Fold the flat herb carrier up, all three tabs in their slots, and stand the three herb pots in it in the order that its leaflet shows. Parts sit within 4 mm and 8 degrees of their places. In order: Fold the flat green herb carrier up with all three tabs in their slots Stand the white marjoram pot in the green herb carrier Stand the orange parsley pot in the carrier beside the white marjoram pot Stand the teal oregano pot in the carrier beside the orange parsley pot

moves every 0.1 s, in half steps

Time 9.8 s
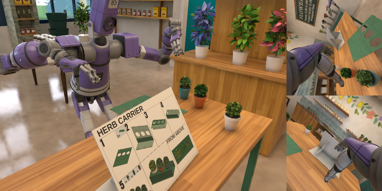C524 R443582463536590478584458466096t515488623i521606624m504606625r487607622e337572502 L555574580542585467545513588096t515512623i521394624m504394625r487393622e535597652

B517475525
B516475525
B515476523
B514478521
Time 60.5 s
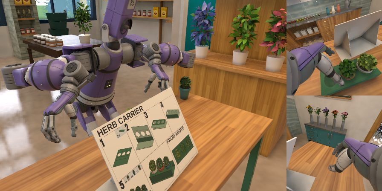C524 R440598394525589462435487426039t515520624i521574625m504574625r487575621e375572457 L517603493473593476426496567096t515511623i524397625m506396626r490460565e564581567

L583490561518502504500
L581496565518504504500r500500501e515486603
L578498568517502506500t500499500e507486602
L575498571514500507500e500492604
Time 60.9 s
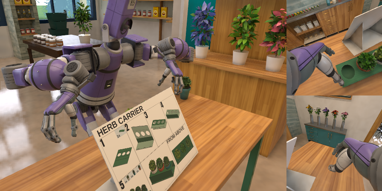C524 R440598394525589462435487425039t515520624i521574625m504574625r487575621e375571457 L534602508469594488427484567096t515510624i524398626m506396626r490460566e567578589

L572498578512500508500
L564498582508500507500
L563496586506498508500
L560498589504498508500
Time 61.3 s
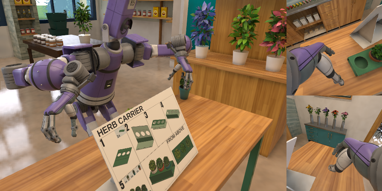C524 R440598394525589462435487425039t515520624i521574625m504574625r487575621e375571457 L548601527463593493428476565096t515510623i524398626m506396626r490460566e563577613

L554500593500496506500
L548500593496494505500
L545502594492492504500
L544504598491490501500
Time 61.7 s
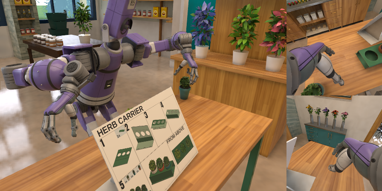C524 R440598394525589462435487425039t515520624i521574625m504574625r487575621e375571457 L559601547461591487426477563096t515510623i524398626m506396626r490460566e549571639

L540506599490488499500e402464591
L536506602487486495500
L534506603486486491500
L527506603489484488500
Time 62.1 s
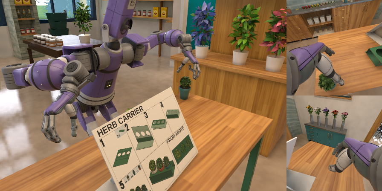C524 R440598394525589462435487425039t515520624i521574625m504574625r487575621e375572457 L567603569467591475419487557096t515510623i524398626m506396626r490460566e526563657

L524506600488482485500e394496543
L521506590490484486500e408512533
L516506569493486489500
L509504546496490492500
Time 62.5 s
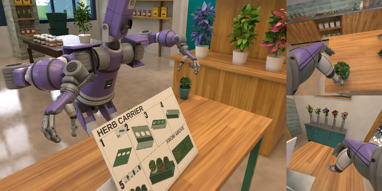C524 R440598394525589462435487426039t515520624i521574625m504574625r487575621e375572457 L571604586479591465412498547096t515510623i524398626m506396626r490460566e505564665

L505502523498496495500
hold
L500500500
hold
L501502498
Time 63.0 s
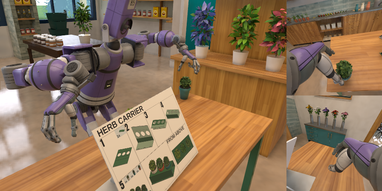C524 R440598394525589462435486426039t515520624i521574625m504574625r487575621e375572457 L572604588481591464412500547096t515510623i524398626m506396626r490460566e502565665

L498514495
L495532490
L493552483
L491566478
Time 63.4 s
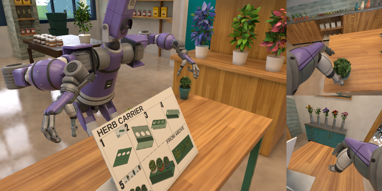C524 R440598394525589462435486426039t515520624i521574625m504574625r487575621e375572457 L570613585481591464412500547096t515510623i524398626m506396626r490460566e503565665

L489570477e516500497
L488566479e518502496
L491552482e518502496
L494534487
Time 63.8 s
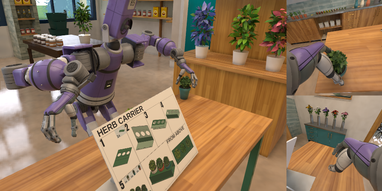C524 R440598394525589462435486426039t515520624i521574625m504574625r487575621e375572457 L568626581481591464412500547096t515510623i524398626m506396626r490460566e507565664

L496518494
hold
hold
hold
L501506498t500491501i500503500m500505500
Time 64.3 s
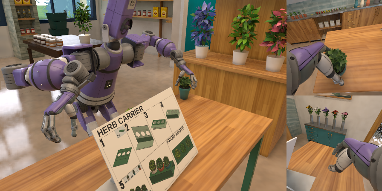C524 R440598394525589462435486426039t515520624i521574625m504574625r487575621e375572457 L568627581481591464412500547096t515510623i524398626m506396626r490460566e508565664

L499510496t500486501i500509500m500511500
L497510497t500486501i500507500m500511500
L499506497t499489500i500493498m500511500
Lt499500500m500512500
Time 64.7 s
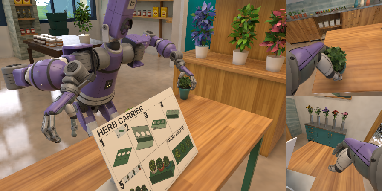C524 R440598394525589462435486426039t515520624i521574625m504574625r487575621e375572457 L568629580481591464412500547075t516496625i524404626m506408626r490460566e509565664

Lt500490500i500504500m500503500r500500499
L500502500t501471498i499520502m500509499r500500497
L500500500t503453491i498527501m500516497
L500492500t503453489i499520500m500522496r500500497
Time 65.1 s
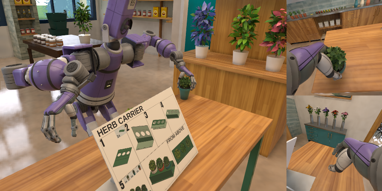C524 R440598394525589462435486426039t515520624i521574625m504574625r487575621e375572457 L568629580481591464412500547068t516492625i523410627m506409626r490460564e509565664

L500482500t503452487i499519499m500525495r500500497
L500472500m500526495
L500466500r500500497
L500468500r500499497
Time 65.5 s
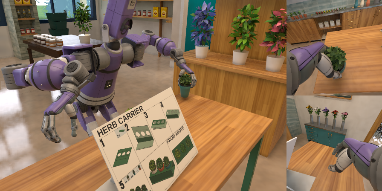C524 R440598394525589462435486426039t515520624i521574625m504574625r487575621e375572457 L568624580481591464412500547067t516491625i524410626m506409625r490460561e508564664

L500474500
L500486500t502458489i499517499m499524495r500499497
Lt502461491i499515500m500522496
Lt502464492i499513500m500520496r500499498
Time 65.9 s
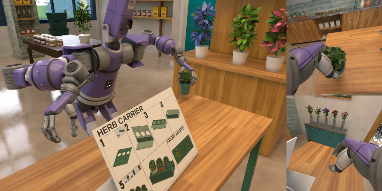C524 R440598394525589462435486426039t515520624i521574625m504574625r487575621e375572457 L568620580481591464412500547067t516492625i524410626m506409625r490459557e507563664

Lt501467494i499511500m500517497
L500496500t501471495i499510500r500498499
L500478500m500517498e498504499
L499458496m500518498e495504502
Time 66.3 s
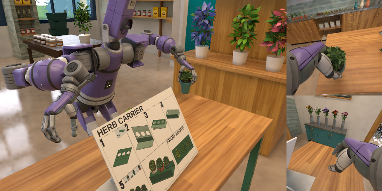C524 R440598394525589462435486426039t515520624i521574625m504574625r487575621e375572457 L568617580481591464412500547068t515491625i523409626m506408625r490457556e506564664

L497446480500506500500t502465493i500514500m500521497e511502498
L494440458500514500500t503459490i499517500m500524496e535504491
L490448431500522500500t503457489i499518500m500525496e564504480
L487462411500528500500e587508469
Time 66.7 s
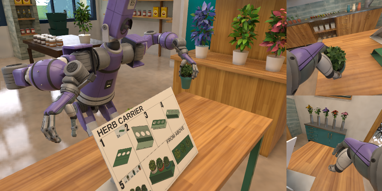C524 R440598394525589462435486426039t515520624i521574625m504574625r487575621e375572457 L566606568477592467418500558067t515491625i524409626m506408625r490456555e514564662

L484470401500530500500t503458490e600514457
L482474400500530500500t503459490i499517500m499524496
L476478400500530500500t502463492i499515500m499523497
L467484401497530501500t502466493i499513500m500521497
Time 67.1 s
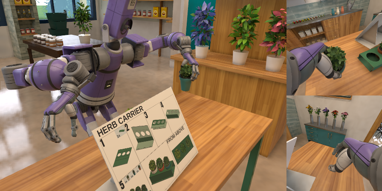C524 R440598394525589462435486426039t515520624i521574625m504574625r487575621e375572457 L561601546470592474434499575067t515491625i524409626m506409625r490456555e536568651

L458490407497528501500t502468494i499512500m500520497
L452498413498524499500t502469495i499511501m500519498
L446504419498520499500t501470495
L440510424500518500500t501471496m500518498
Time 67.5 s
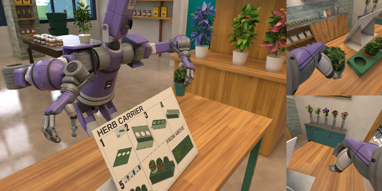C524 R440598394525589462435486426039t515520624i521574625m504574625r487575621e375572457 L549601528465591479448500586068t515491625i523409626m506408625r490456555e553573634

L436514429500518500500t502468494i500512500m500520497e547516425
L433518432498516499500t503458490i499518500m500524496
L431518436498514499500t503454488i499519499m500526495
L433520438500514500500t504451485i499523498m500530494
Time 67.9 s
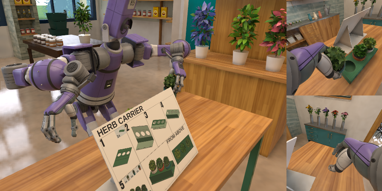C524 R440598394525589462435486426039t515520624i521574625m504574625r487575621e375571457 L535605513463592484459500591067t515491625i524410626m506409625r490456555e562577617

L433522438500514500500
L438520442500514500500
L452514456500510500500t503455488i498520499m499527495e511510432
L466508471498506499500t503461491i498516499m499522497e505504455
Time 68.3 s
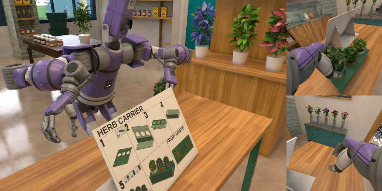C524 R440599394525589462435486426039t515520624i521574625m504574625r487575621e375572457 L522609501462592488468499595067t515491625i524410626m506409625r490456555e566582598

L484502486t502469495i499512500m500518498e502502482
L495500496t501476497i499508500m500515499
Lt501481498i500506500m500513499
Lt501483498i499505500m500511499
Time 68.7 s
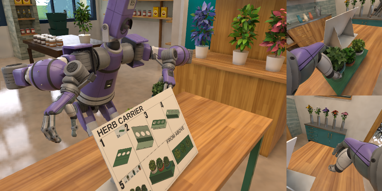C524 R440598394525589462435486426039t515520624i521574625m504574625r487575621e375571457 L521610500462592487468500595068t516492625i524409625m506409625r490456555e567582595

L501500503t501475496i499510500m500518498r500501501
L502516505t502460491i499518500m500525496
L504536506t504451486i499523499m500530494
L505552504
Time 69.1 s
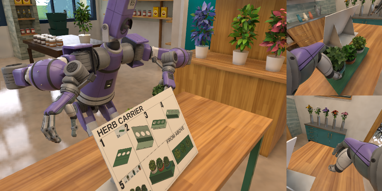C524 R440598394525589462435486426039t515520624i521574625m504574625r487575621e375571457 L522615501462592487468500595067t516492624i524410626m506410625r490457556e566584597

L501560503t504450485
L500552500t504451486r500499499
L500542500t503457489i498518499m500524496
L500532500t502464493i498514500m500520497
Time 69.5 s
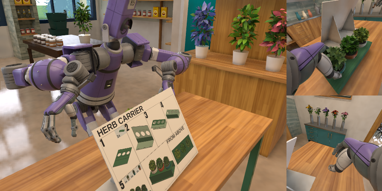C524 R440598394525589462435487426039t515520624i521574625m504574625r487575621e375571457 L522626501462592487468500595067t516492625i524410626m506409625r490456556e565590599

L499522502t501471495i499510500m500516498
Lt501477497i499507500m500514498
L500502500t501480498i499506500m500512499
L500502500t501477497i499508500m500516498
Lt501468495i499513500m500521497
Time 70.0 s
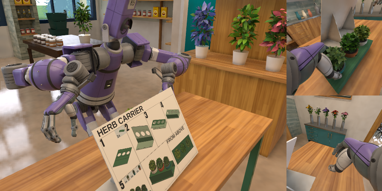C524 R440598394525589462435486426039t515520624i521574625m504574625r487575621e375571457 L522628501462592487468500595068t516492624i524409625m506409625r490456555e565591599

Lt501471496m500518498
L500500500t500490500i500504501m500506500
L500496500t500501500i500499500m500499500
Lt500502500i500498500m500498500
L500494500t500502500i500497500m500498500
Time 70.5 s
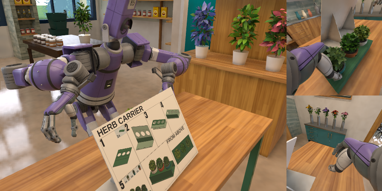C524 R440598394525589462435486426039t515520624i521574625m504574625r487575621e375571457 L522628501462592487468500595072t516495624i524408625m506407625r490456555e565591599

L504480501t500502500i500497500m500498500
L509464503t500506500i500495500m500495500r500501502
L517440506t500512500i499492500m500490500r500502505e506460506
L523422508t499514499i499492500m500489500r500501505e507456511
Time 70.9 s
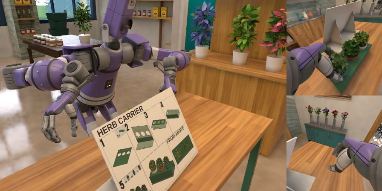C524 R440598394525589462435486426039t515520624i521574625m504574625r487575621e375572457 L524618502462592487468500595089t516504625i524399626m506399626r490458559e566586600

L527412507i500493499r500501505e505458510
L527412507i500497499r500501505
L525412507t500501500i501500500m500501500r500501504
L523416508i500501500r500501503
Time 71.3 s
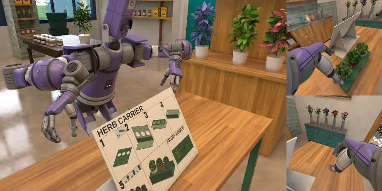C524 R440598394525589462435486426039t515520624i521574625m504574625r487575621e375572457 L530598504462592487468500595096t515511623i524396625m506395625r490459564e566577602

L519434507r500501502
L513454505t500499500
L506478502
hold
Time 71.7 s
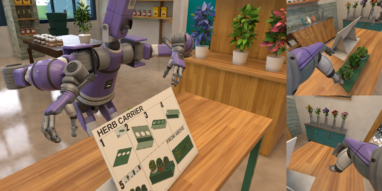C524 R440598394525589462435486426039t515520624i521574625m504574625r487575621e375572457 L532589505462592487468500595096t515510624i524397625m506396626r490460566e566573601

hold
hold
hold
hold
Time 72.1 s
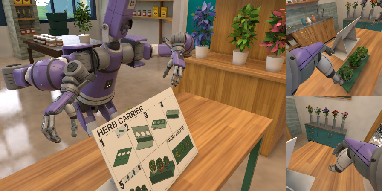C524 R440598394525589462435486426039t515520624i521574625m504574625r487575621e375572457 L532590505462592487468500595096t515510623i524397625m506396626r490460566e566573601

hold
hold
hold
hold
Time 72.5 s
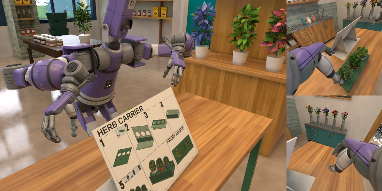C524 R440598394525589462435486426039t515520624i521574625m504574625r487575621e375572457 L532590505462592487468500595096t515510623i524397625m506396626r490460566e566573601

done
